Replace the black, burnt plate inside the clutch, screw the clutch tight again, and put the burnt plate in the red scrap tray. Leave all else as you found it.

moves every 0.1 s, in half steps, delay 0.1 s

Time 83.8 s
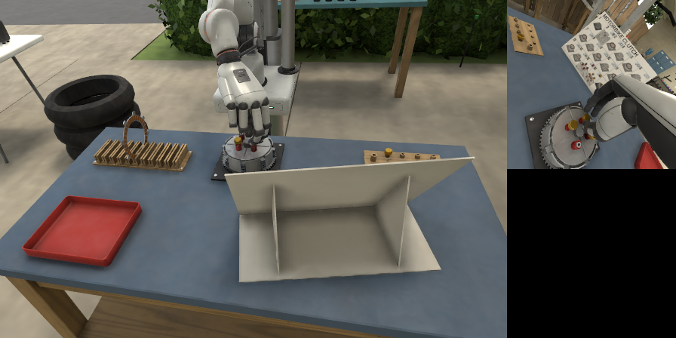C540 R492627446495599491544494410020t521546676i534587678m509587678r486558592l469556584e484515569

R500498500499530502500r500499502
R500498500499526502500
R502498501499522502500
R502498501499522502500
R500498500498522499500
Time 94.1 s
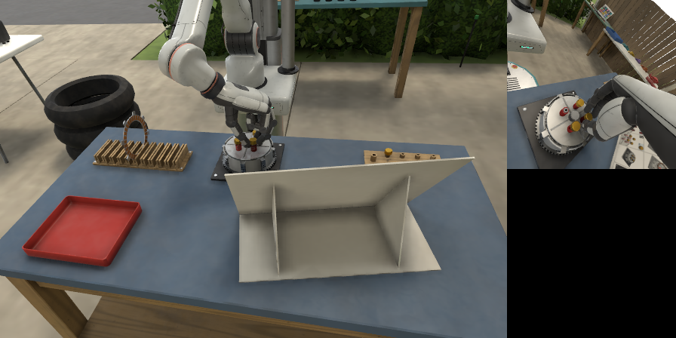C540 R492630444506600495594496534015t522548676i534586678m509584677r485561580l469559573e476529526

R502480507498602499500i500499500
R500486506498604499500
R500492506498596501500m500501500r500499502l500499502
R503494505496588501500t500499500i500501500m500502500r500498506l500500504
R503496505495576503500t499498500r500499504l500499505
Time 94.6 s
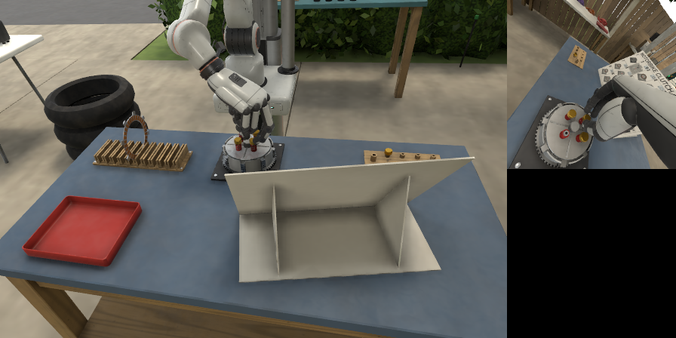C540 R492627445501600494587497451016t522548676i534585678m509584677r485560580l469559573e480518551

R501496504495558503500t499498501m500502501r500498509l500500505
R501496502495542503500l502497505
R501498502498538501500i500501500r500499506l502497504
R499500502498538501500r500500503l501498504
R499498502498536501500r500500502
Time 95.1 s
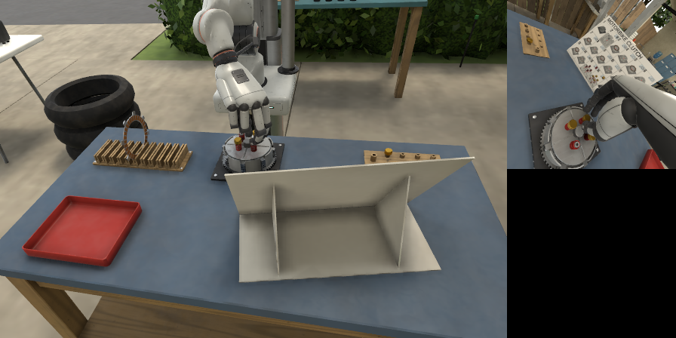C540 R492627446497600494549496413020t522546677i534587678m509587678r486557592l470556582e484515566

R501498502499534502500l500500502
R502498501499530502500
R500498500499526504500
R500498500499524502500
R500498500499524502500
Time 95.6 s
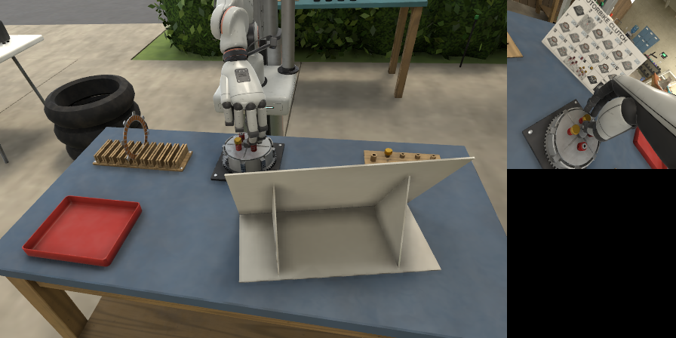C540 R492627446495600495521496402020t522546677i534587678m509587678r486557594l469555584e485515571

R500498500499524502500
R501498502499524502500
R499500502499524502500
R500500500499524502500
R500500500500530500500
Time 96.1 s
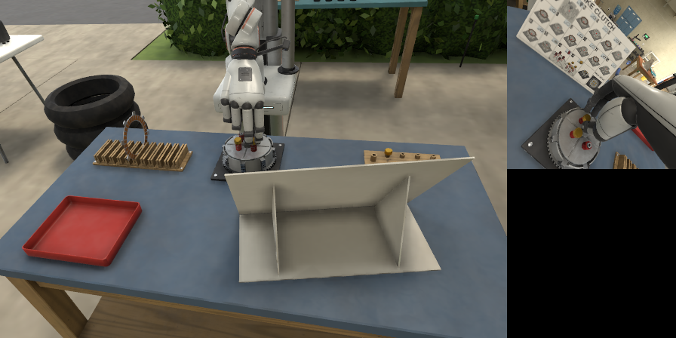C540 R493627446494600496498496400020t522546677i534587678m509587678r486557594l469555584e485515572

R500498500500538500500
R500498500499542502500
R501498498499542502500
R499498498499542502500
R498500499501554502500
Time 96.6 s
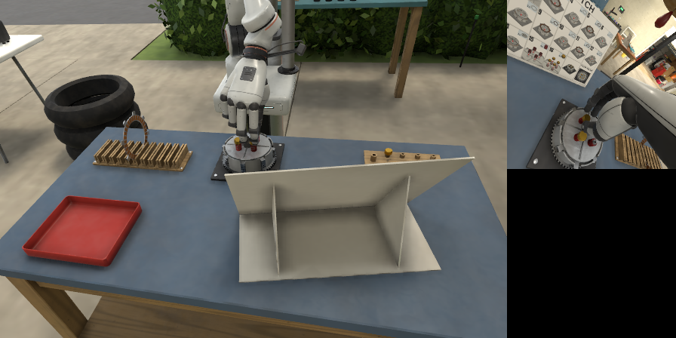C540 R493627445493600498465496406020t522546677i534587678m509587678r486557594l469555584e486515569

R501500498501572502500
R501500498501588502500
R501500498502596501500
R501502498502598501500
R499502498502604501500
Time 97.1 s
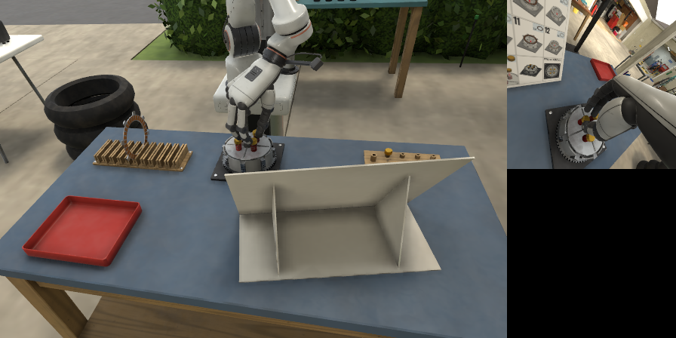C540 R493626445494600502413496451020t522546677i534587678m509587678r486557594l469555584e492518552

R498502499504608501500
R498504501504606499500
R498504501502608499500
R496504501503608497500
R498502501503610497500
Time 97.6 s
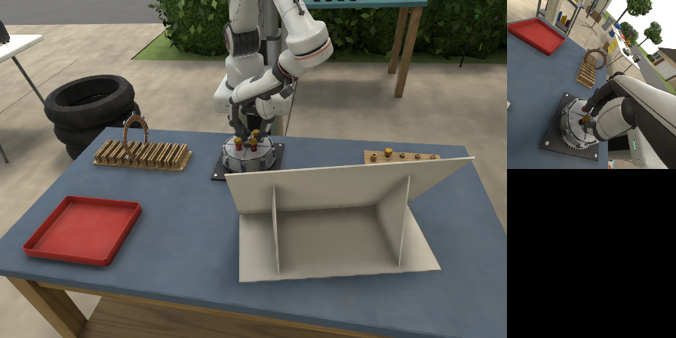C540 R493627444498600505411496546020t522546677i534587678m509587678r486557594l469555584e499530525

R497502503503608497500
R497502503501606496500
R496504505499604496500
R496506505499602496500
R496508505500596494500
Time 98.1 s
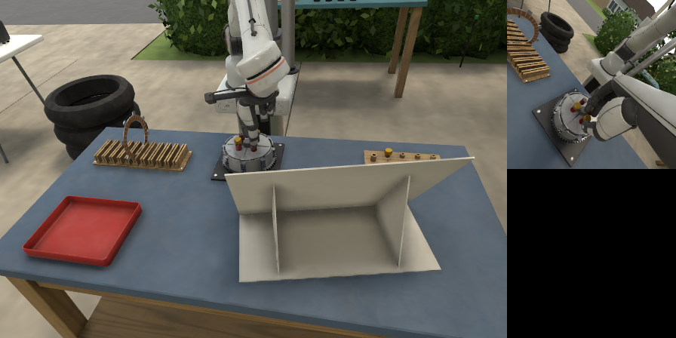C540 R492627444503600504491496600020t522546677i534587678m509587678r486557594l469555584e490541510

R496512505500592494500
R499510504497574495500
R501502502497540495500
hold
hold
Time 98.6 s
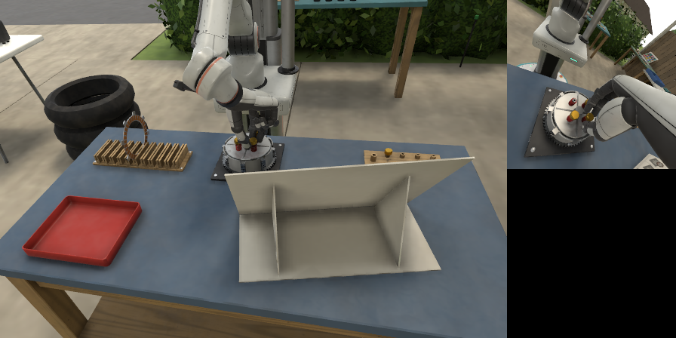C540 R492630445506600501557496582020t522546677i534587678m509587678r486557594l469555584e481538513

hold
hold
hold
R499500502
hold
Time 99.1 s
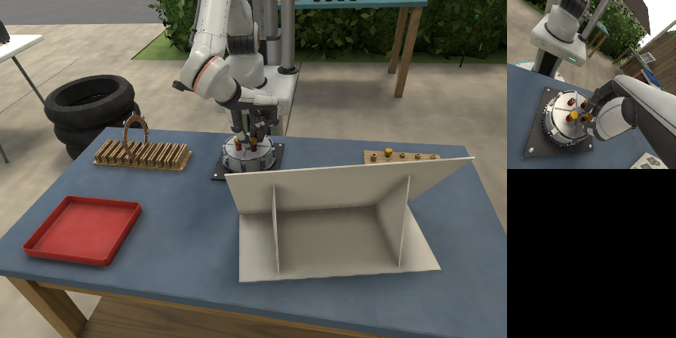C540 R492630444507600500557496582020t522546677i534587678m509587678r486557594l469555584e480538513

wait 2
R501498502t500503500i500497501m500497500
Rt500505499i500499500m500498499r500500499l501500500
R501498502t500509498i499497499m500496499r500500496l501501497
Rt501514496i499495498m500494498l501501496
Rt501514496i499494498m499494498r500500496l501501496
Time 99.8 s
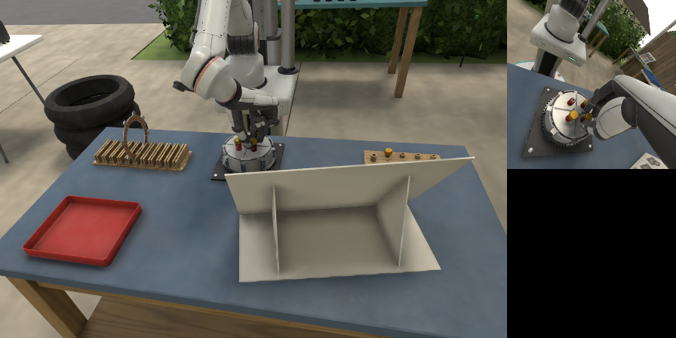C540 R492630444508600500557496582015t522549676i533585678m509585677r486557592l470556583e480538513

R501498502498494499500r500500496l501501496
R501498502498462499500r500501496
R501498502500426500500r500501496l500501497
R502498501501404502500r500501496l500501497
R504498501501398502500r500501496l500501497
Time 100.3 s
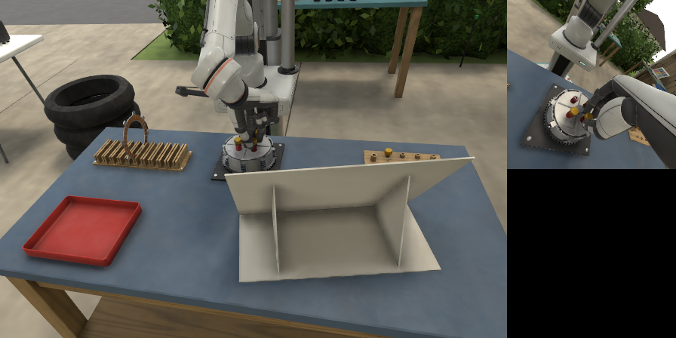C540 R492630444508600500533497594011t522551676i533584677m508582677r486558586l470557577e484540511

R503498503501396502500
R501498502501392504500r500501497l500501497
R501498502501394504500
R501498504499390504500r499502498
R499498504499392502500
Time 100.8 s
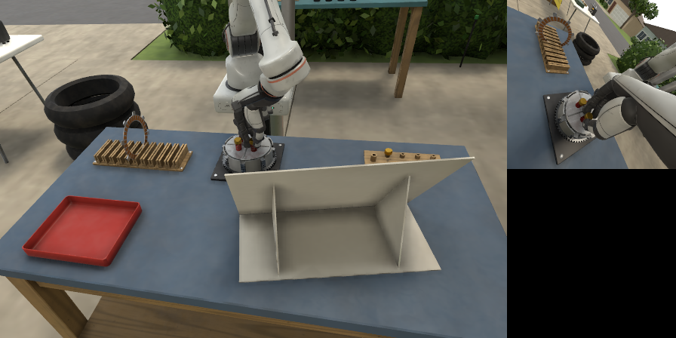C540 R493630445504600506439497579011t522551676i533584677m508582677r486559580l469559573e496537515

R499496504499392502500
R499496504499390502500
R497498503498392501500
R497498503498394501500
R497498503498398499500
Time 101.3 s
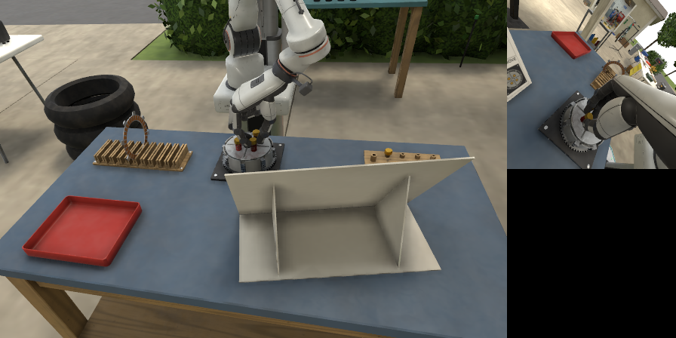C540 R493630445497600506401497490011t521551676i533584677m508582676r486560580l469559572e497523538

R497498503498404499500
R497498503497408497500
R497498503497414497500
R495498503497432497500
R498498501499452498500
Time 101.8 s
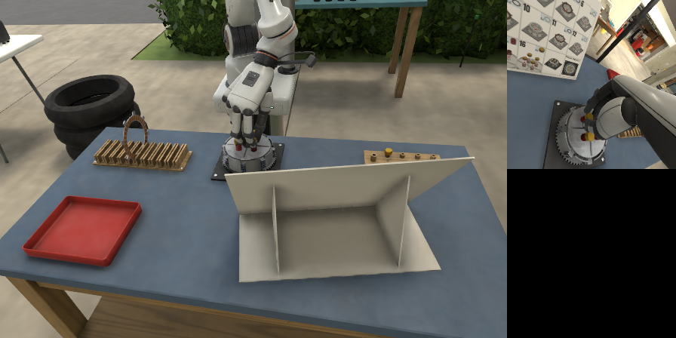C540 R493630446494600501446498416011t521551676i533584677m508582676r485560580l469559572e487516563

R498498501499460498500
R498500501499464498500
R498500501499464498500
R498500499499466498500
R498498499499470498500
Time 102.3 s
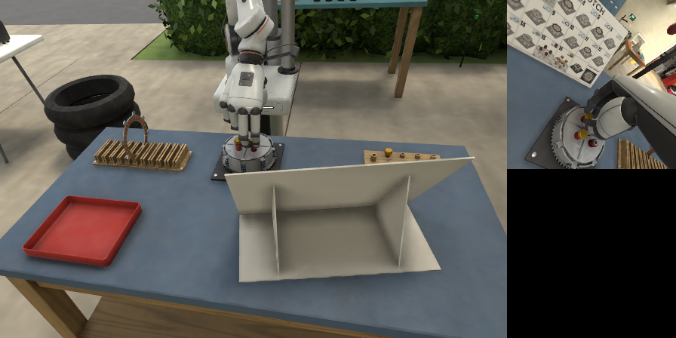C540 R493630446495600498483497401011t521551676i533584677m508582676r485560580l469559572e485515569

R500498500500474500500
R500500500500476500500
R500500500501478498500
R500500500501476498500
R500500500501476498500
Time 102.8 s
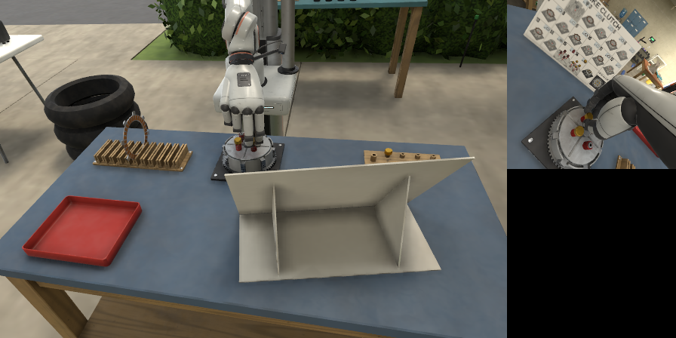C540 R492630446495600497508497400011t521551676i533584677m508582676r485560580l469559572e485515570

R500498500499476498500
R500498500501476498500
R500498500501474498500
R500498500501466498500
R500498500501462498500t500513496m501498500r500501499
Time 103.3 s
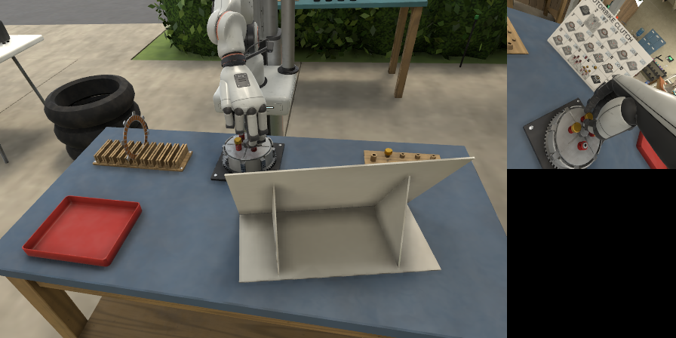C540 R492630445496600496531497405011t521551676i533584677m508582676r485560580l469559572e485515568

R500498500501460498500
R500498500501460496500
R501498498501458496500
R501498498501442498500
R500498500502424499500
